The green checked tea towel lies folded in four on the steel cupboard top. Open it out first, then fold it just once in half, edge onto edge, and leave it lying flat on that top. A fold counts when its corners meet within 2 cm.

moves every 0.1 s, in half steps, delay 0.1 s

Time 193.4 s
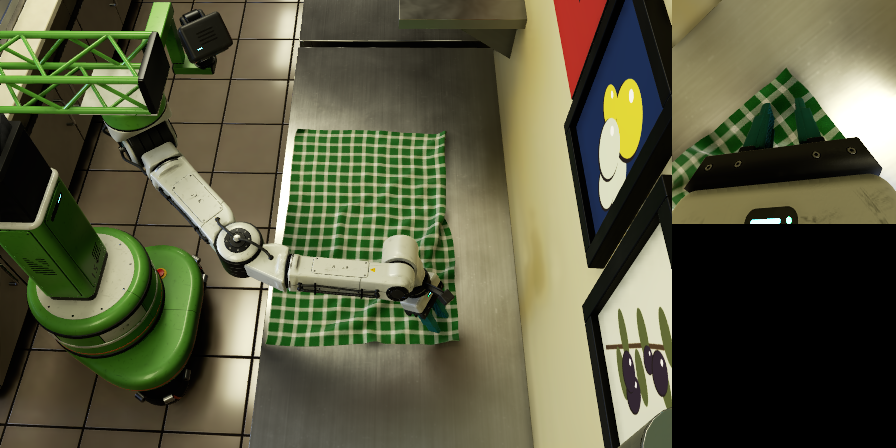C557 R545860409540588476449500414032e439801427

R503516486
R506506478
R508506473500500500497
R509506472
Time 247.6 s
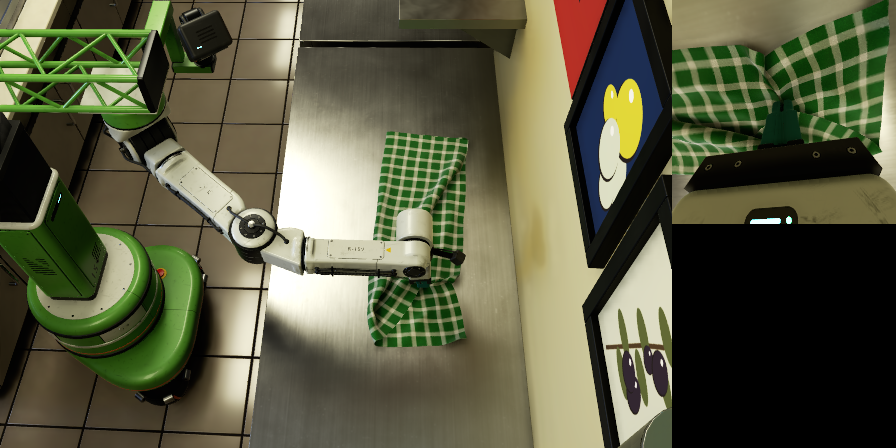C557 R537852433515599498492500400003e446795433

R493420466496518496500e488462487
R493426463495522494500e488466487
R494432464495520494500
R497448473496516496500
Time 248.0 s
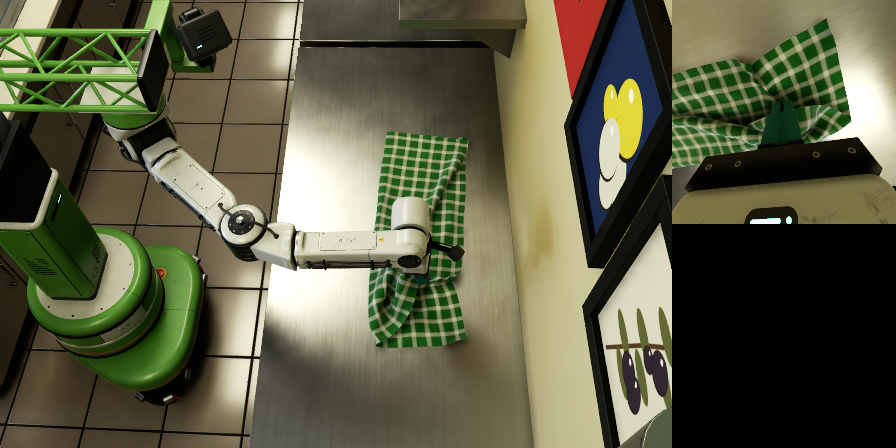C557 R536836426518598493478497403003e443787430

R498466480497512497500
R499482490
hold
R501498501
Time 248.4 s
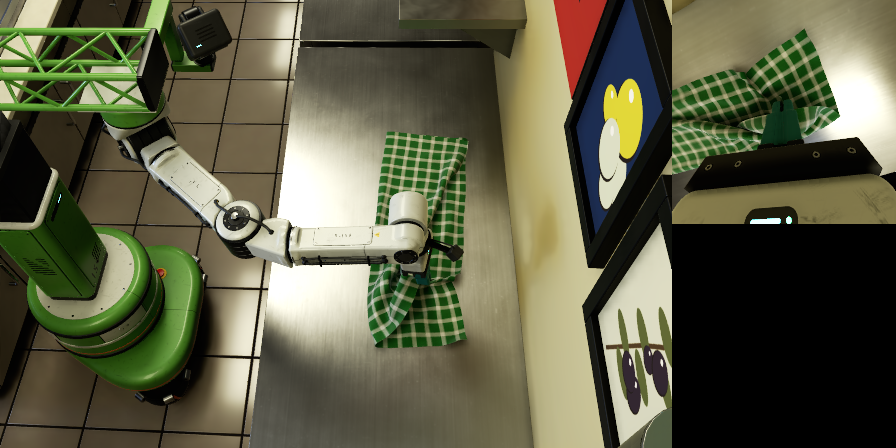C557 R535832423519598491473496404003e442785430

hold
hold
hold
hold
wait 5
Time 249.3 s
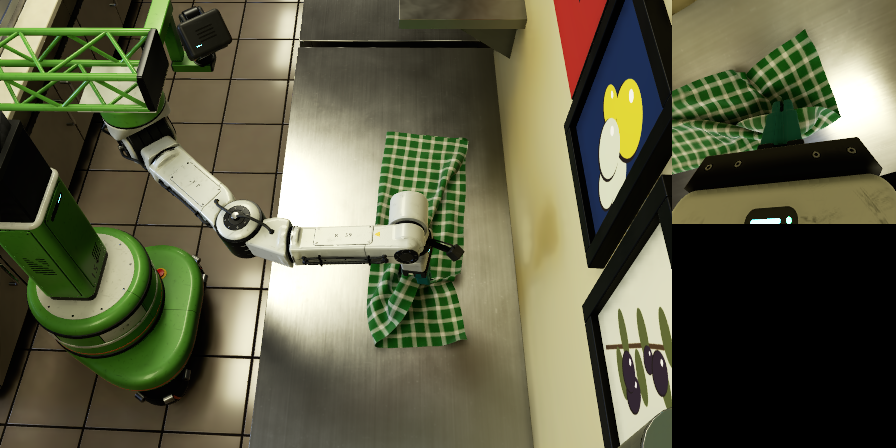C557 R536832424519598491473496404003e442784430

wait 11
R506502492500504497500
R513506482499510493500
R525510468496516487500
R535514459494522481500
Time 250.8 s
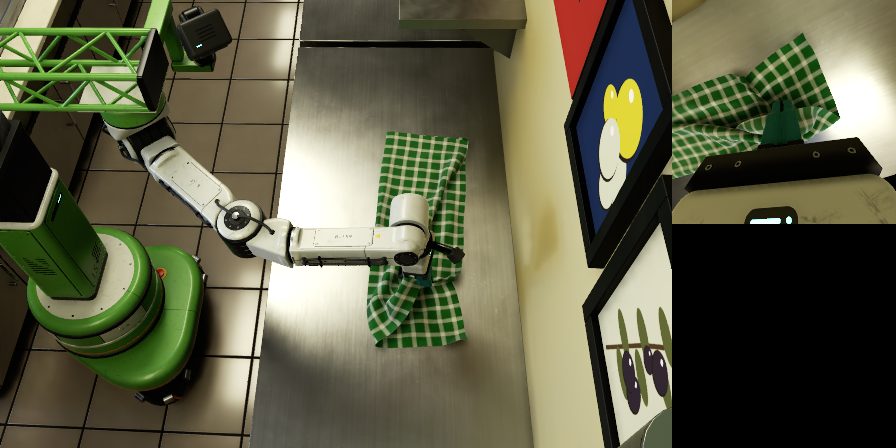C557 R538832421522597489468497405003e443785430

R540520452495524477500
R538526453494524476500
R533532456492522474500
R527540461492520474500
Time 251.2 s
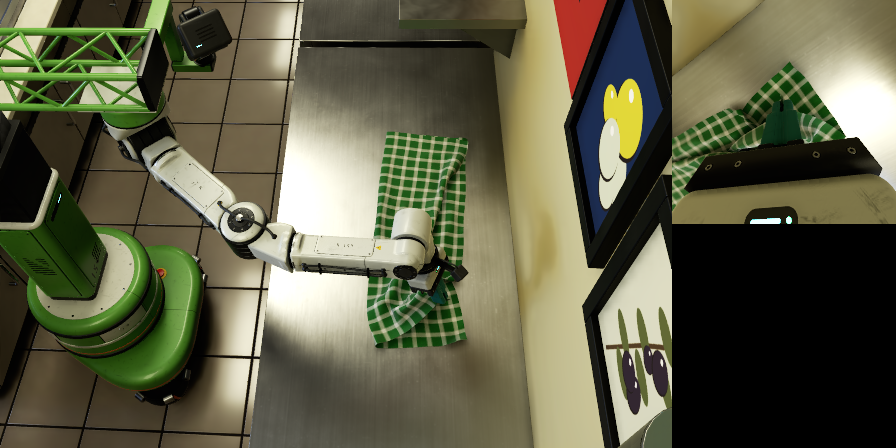C557 R546837412534592481452499412003e443789430

R521544464494518476500
R521542470492516477500
R516532477494512481500
R510520485496508487500
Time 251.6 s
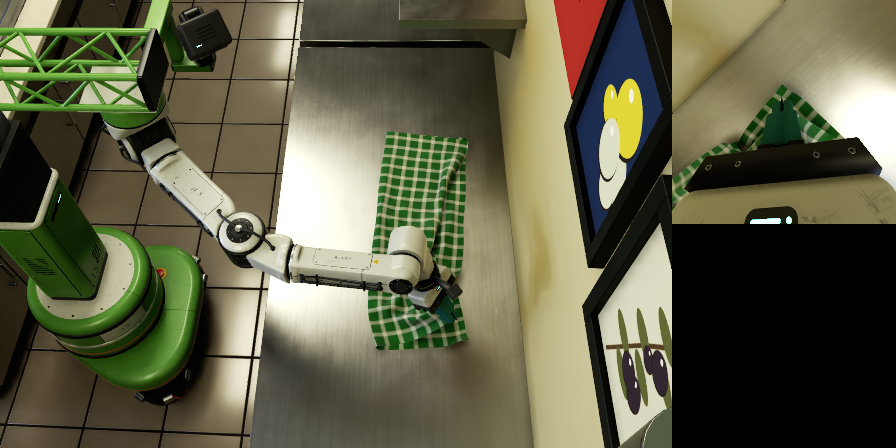C557 R551846405546584472442504418003e441796429

R503508492
hold
hold
R500500500
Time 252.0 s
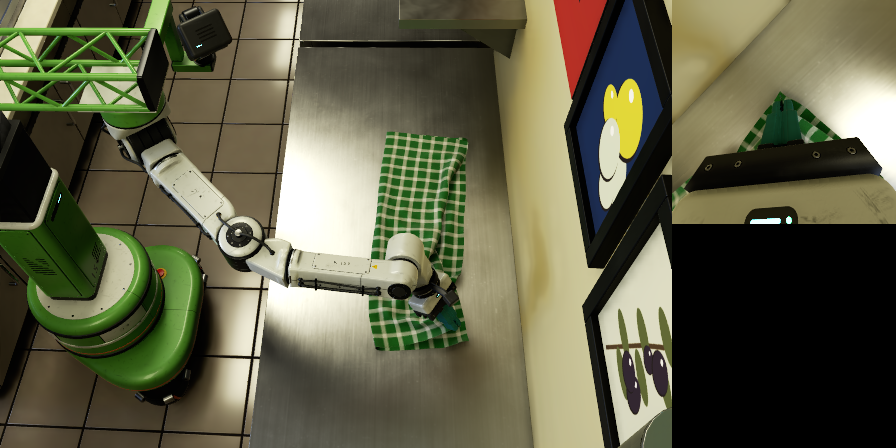C557 R552848403549582470441506420003e441796428

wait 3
R500504500503500500500
R501512501
R501524504506502503500
R501534507507502504500
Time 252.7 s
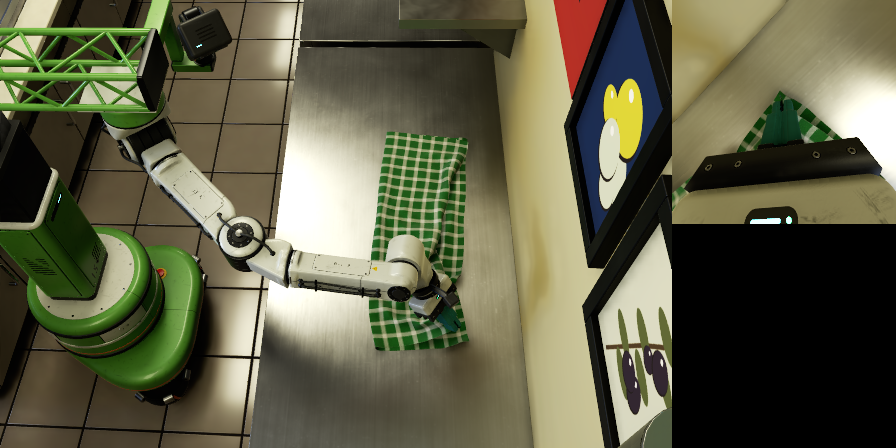C557 R552850403548583471441507420003e442798429

R503538509508502506500
R504536507507502504500
R501528504506502503500
R500518503504502502500
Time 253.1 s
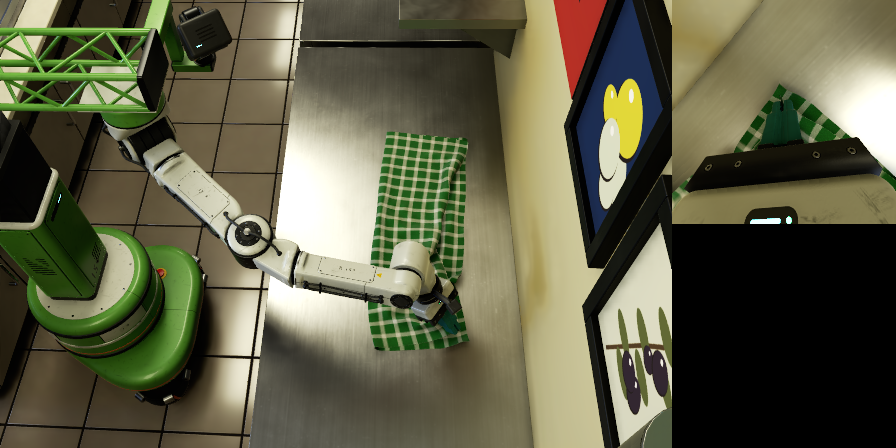C557 R552858405545586475439509421003e445801433

R501508501
hold
hold
hold
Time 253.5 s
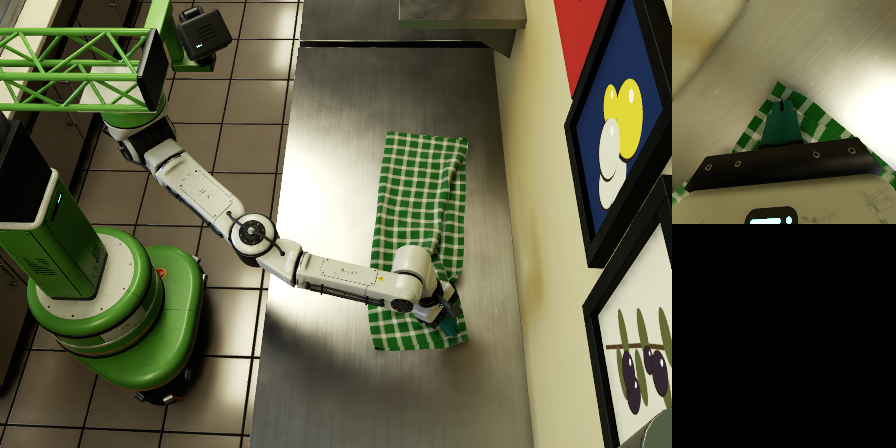C557 R553860405544586476439509422003e446802434

R499498501500500500527
hold
hold
hold
hold
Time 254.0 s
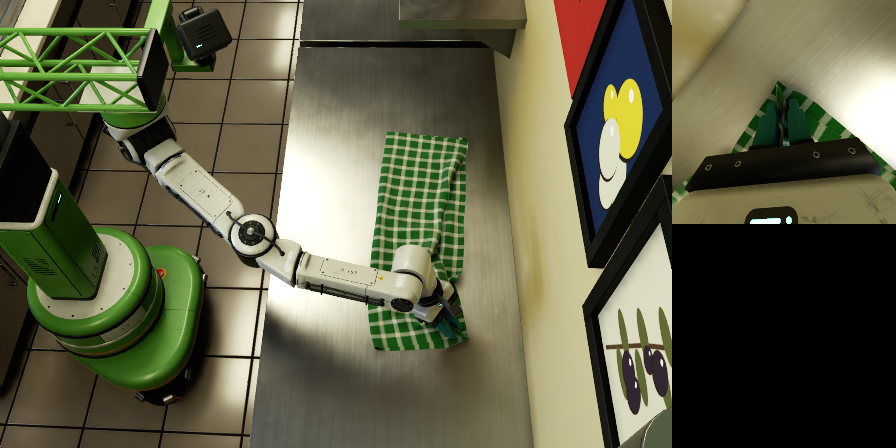C557 R552859405544586476439509422026e445802433

hold
R500494500
R499486501
R496474501
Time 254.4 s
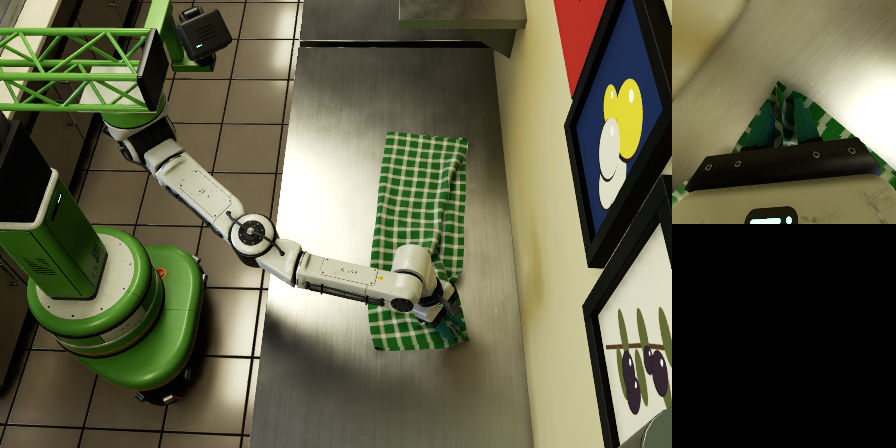C557 R552858405544586476439509422030e445801433

R494462503
R494460503
R496468504
R497480503
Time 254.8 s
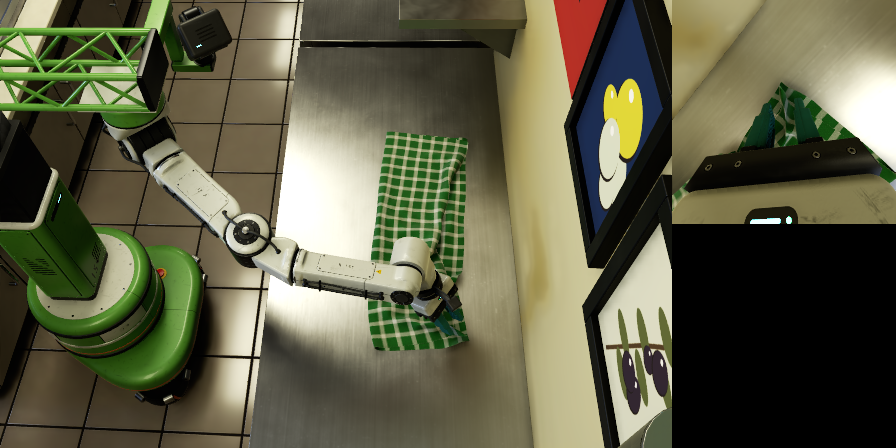C557 R551851406544586476439509422030e444797431

hold
R500498500
hold
hold
R498520504489502502494
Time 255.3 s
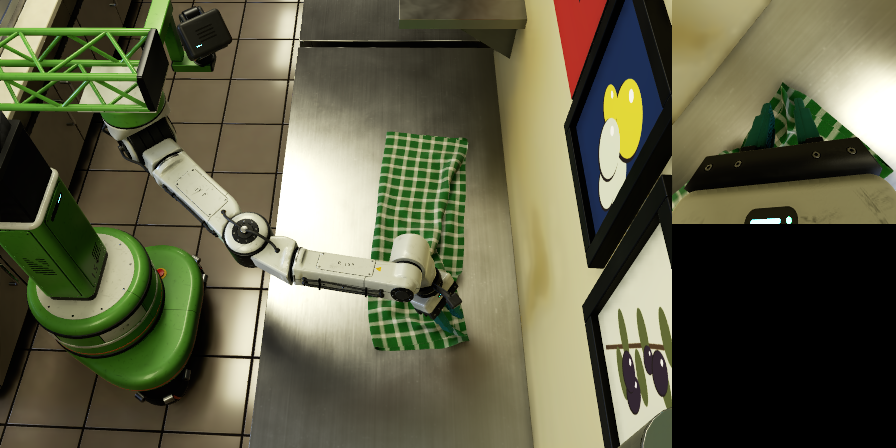C557 R551850406544586476439509422030e444797431

R497540508480506502500
R498546510483504502500
R497538503
R499530501
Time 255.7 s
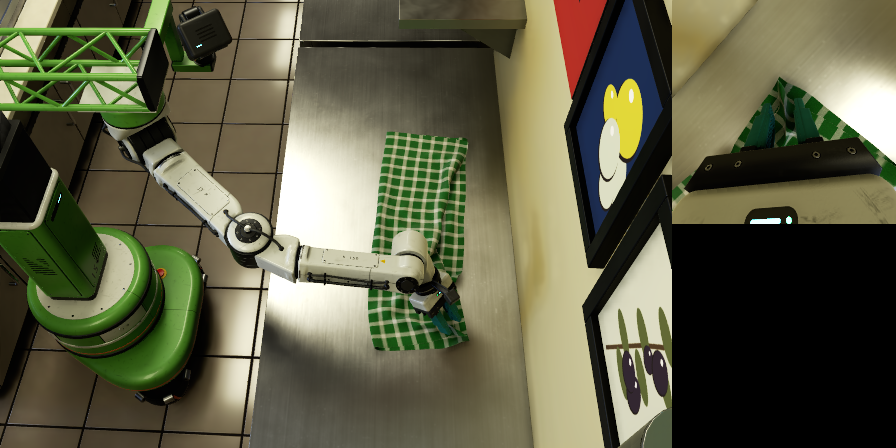C557 R551858407542584466436500423025e444799432

R499522501499500501513
R500510500
hold
R500504500
